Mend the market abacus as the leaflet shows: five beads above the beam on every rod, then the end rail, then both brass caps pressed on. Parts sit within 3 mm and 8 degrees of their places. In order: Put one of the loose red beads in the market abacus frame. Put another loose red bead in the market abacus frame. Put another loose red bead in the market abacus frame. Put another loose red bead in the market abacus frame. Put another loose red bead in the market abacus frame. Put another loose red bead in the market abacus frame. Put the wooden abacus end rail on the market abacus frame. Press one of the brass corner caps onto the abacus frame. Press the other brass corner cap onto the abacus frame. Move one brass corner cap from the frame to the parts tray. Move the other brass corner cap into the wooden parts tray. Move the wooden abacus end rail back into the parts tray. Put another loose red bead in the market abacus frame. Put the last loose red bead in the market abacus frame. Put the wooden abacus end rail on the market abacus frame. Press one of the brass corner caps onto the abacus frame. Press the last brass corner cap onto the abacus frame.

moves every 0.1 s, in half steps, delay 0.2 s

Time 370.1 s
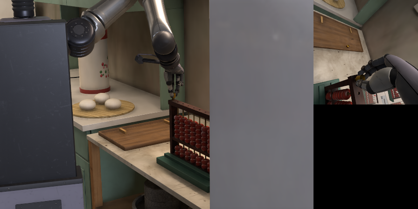C515 R507599661500600500538500592006t512529604i520548605m505549605r491536547e481514696

R498500501t503516494i498492497m500493497
R498502501t503520492i498490496m500491496
R498506501
R498508501
R496510502i497490496
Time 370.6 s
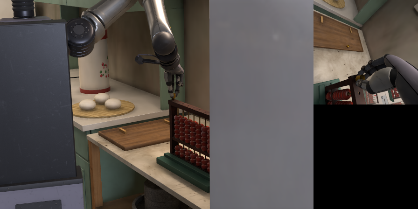C515 R507599661500600500538500592006t512530604i520548605m505549605r491536547e482514696

R496508502
R496508502
R498508501
R498510501
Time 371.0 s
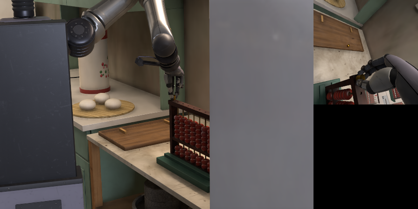C515 R507601661500600500538500592006t512530604i521548605m505550605r491536547e482515696

R498512501
hold
R498510501
hold
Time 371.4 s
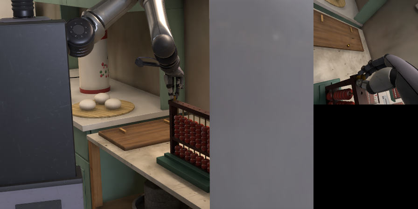C515 R507601661500600500538500592006t511530604i520548605m505550605r491536547e483515696

Rt505520492m499490495
hold
hold
R498506501t504515494i498492497m501493497
R498502501t504511496i498494498m501495498
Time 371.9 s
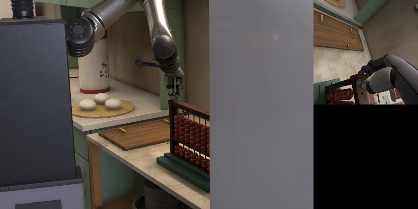C515 R507602661500600500538500592005t511530604i520547605m504549605r491536547e483515695

R498500501t503509497i498495498m501496499
R498498501t502507498i498496498m500497499
R498496501t502506499i499497499m500498500
R498494501t502505499r501500501
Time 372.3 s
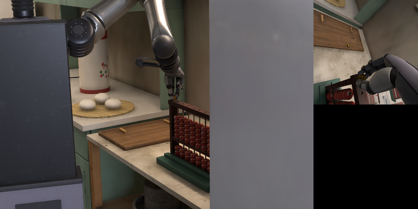C515 R507602661500600500538500592007t512529604i520548605m505549605r491536547e483515696

R498492501t502505499i500497500r501499502
R498492501t502504499i499497500m500498499r500499503
R498492501i499498499
R497490499i499498499r500499502
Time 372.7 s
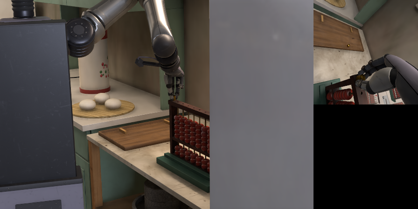C515 R507601661500600500538500592008t512529605i520549605m505550605r492536548e482515696

Rt501504499
Rm500498499r500500502
hold
Rr500500501
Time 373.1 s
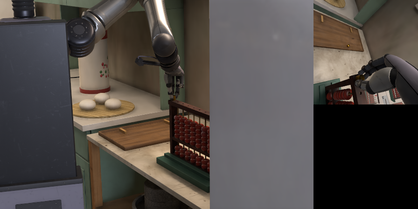C515 R507600661500600500538500592009t513528605i520550605m505550606r492534550e482515696

hold
Rt500503499
Ri500498499m500498499
Rt500501500i500499500m500499500
Rt500499500i500501500m500501500
Rt500498500i500502500m500502500
Rt500497500i500503500m500503500
Rt500495500i500504500m500504500
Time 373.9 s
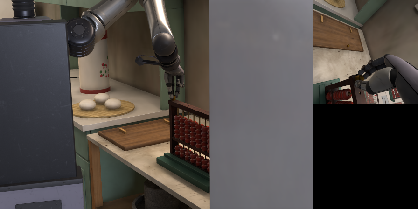C515 R507600661500600500538500592011t513527605i521551606m505551606r492535552e482515696

Rt500489500i499511500m500511500r500500502
Rr500499503
Rm500507499
Rm500502499
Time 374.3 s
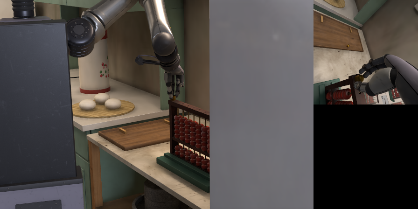C515 R507600661500600500538500592022t513522605i520556606m505557606r492534552e482515696

Rr500500501
hold
R496498502
R496492502
R496484502
R498472501
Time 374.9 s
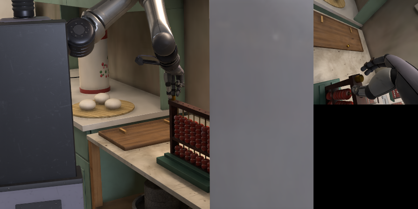C515 R507600661500600500538500592035t513515605i520563606m505563605r492534555e482515696

R497462504
R499454519
R501454536
R503468562e442472535
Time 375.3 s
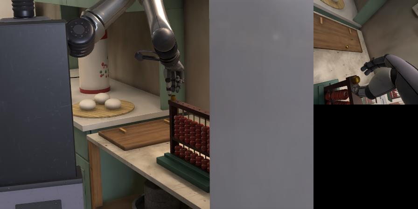C515 R507596661500600500538500592035t513515605i520563606m505563605r492534555e480514697

R507486585
R509500602
R509508611
R508514613
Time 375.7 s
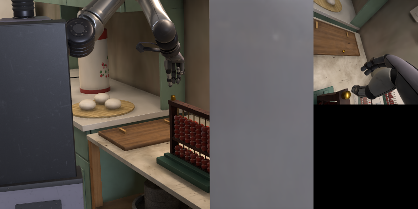C515 R508591671500600500538500592035t513515605i520563606m505563605r492534555e472510702

R507520612
R506530610
R508540609
R508554604
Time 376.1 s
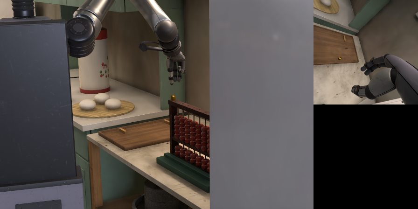C515 R510594688500600500538500592035t513515605i520563606m505563605r492534555e462509709

R507564598
R504574588
R502580580
R504588572
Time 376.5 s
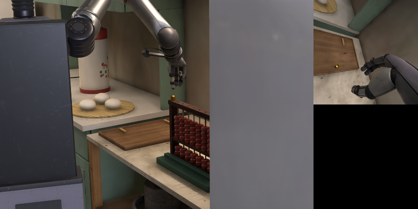C515 R511602704500600500538500593035t513515605i520563606m505563605r492534555e457511713

R504594568
R504598563
R502600560
R500600555
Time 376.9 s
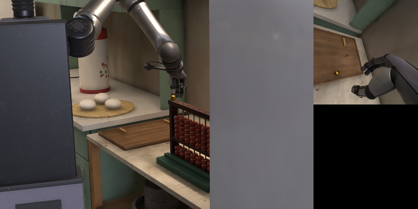C515 R512616716500600500538500593035t513515605i520563606m505563605r492534555e460517716

R498598547
R496592536
R495584525
R495572516
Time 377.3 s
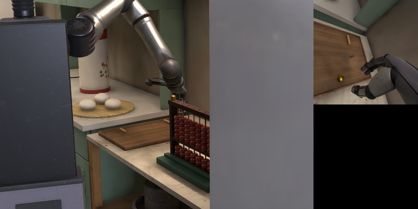C515 R512632725500600500538500592035t513515605i520563606m505563605r492534555e466527719

R495560507
R495544503
R496532500
hold
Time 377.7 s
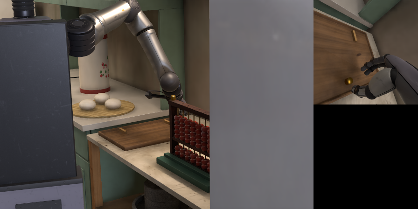C515 R512644728500600500538500593035t513515605i520563606m505563605r492534555e470536720

hold
R497502499
hold
hold
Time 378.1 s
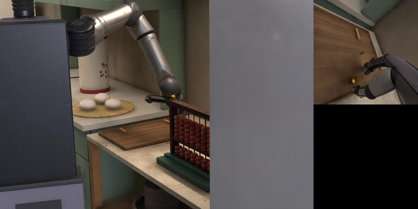C515 R512647728500600500538500592035t513515605i520563606m505563605r492534555e471539720

hold
R498502501
R497504499
R497510499
R495516498
R495520498
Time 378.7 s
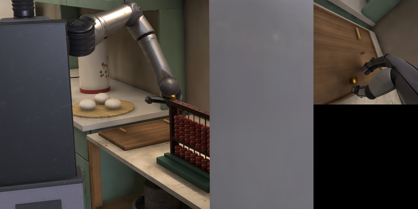C515 R511648728500600500538500592035t513515605i520563606m505563605r492534555e471540720

R495522498
R495518498
R496514497
hold
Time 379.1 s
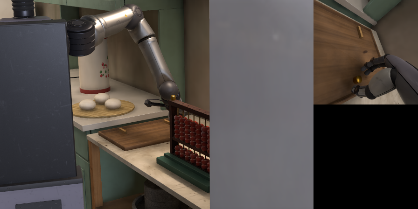C515 R511651727500600500538500592035t513515605i520563606m505563605r492534555e472542719

R497504499
hold
hold
hold
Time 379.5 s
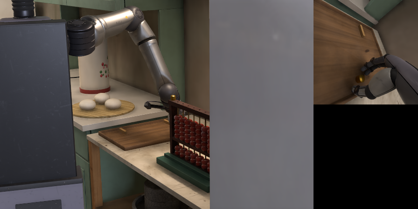C515 R511653727500600500538500592035t513515605i520563606m505563605r492534555e472544719

Rt500505499i500495499m500496500
Rt500506499i500494499m500495500
Rt500505500i500494500
Rt500504500i500496500m500495500
Ri500496500m500495500
Rt500504500i500495500m500495500
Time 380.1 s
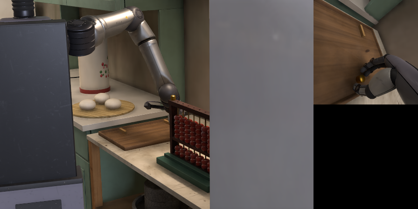C515 R511653727500600500538500592026t513520604i520558605m505559605r492534555e472544719

Rm500495500
Rt500504500i500496500m500495500
Rt500504500i500495500m500495500
Rt500504500i500495500m500495500
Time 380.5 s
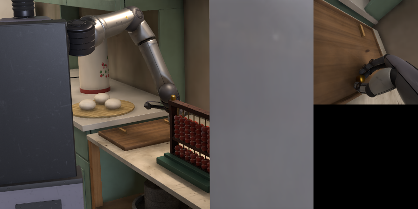C515 R511653727500600500538500592017t513523604i520553605m505553605r492534555e472544719

Rt500502500i500495500m500499500
Rt499499500i500495500
Rt500504499i500498499m500498499
Rt500510497i499497498m500495498r500500499
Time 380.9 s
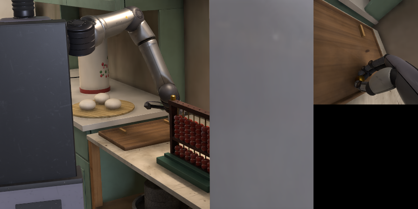C515 R511653727500600500538500592010t513526605i520548606m505549606r492534555e472544719

Rt501511497r500500497
Rt501508498
Rt501508498m500495498
Rt501510498i499496499r500500498
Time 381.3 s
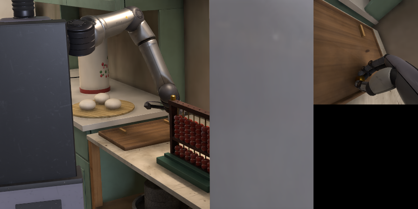C515 R510653727500600500538500592008t513527604i520547605m505549605r492534554e472544719

Rr500500498
Rt501510497r500500498
Rm499494497r500500498
hold
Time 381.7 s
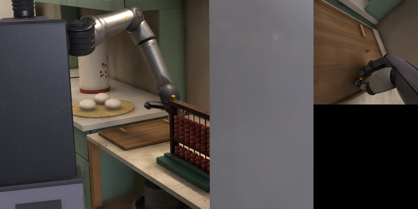C515 R510653727500600500538500592008t513527605i519548605m506549605r492534551e472544719

R500492500i499495498r500501498
R500486500
R497474499
R497464499
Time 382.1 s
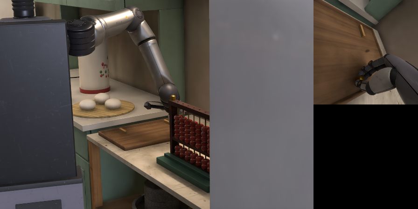C515 R511653727500600500538500592008t513528604i519548605m505549605r492534549e472544719

R497452499m500495498r500501499
R500440500
R499426498
R500414496
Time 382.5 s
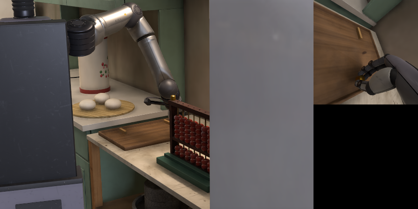C515 R511648728500600500538500592008t513527604i519547605m505549605r492535548e471540720

R501404488
R501396481
R504392473t500510497m500494498r500501499
R509392466t500512496i499494498
